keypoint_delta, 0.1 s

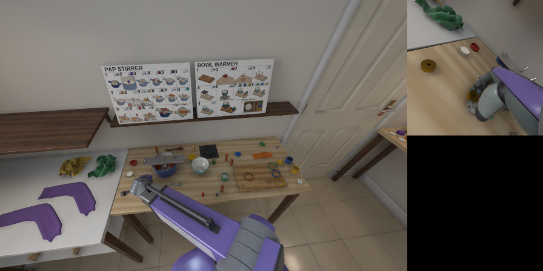R -349 876 467, -1 100 0, -28 0 96, 21, tips 16 31 120, 23 68 122, 7 67 122, -8 28 68, -17 31 59. Base. Camera 892, 0 69 73, 100 0 0

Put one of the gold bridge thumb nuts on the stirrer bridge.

R500487500496500514504500486t501506498i500496499m500498499r500500496l500500499 B500500500
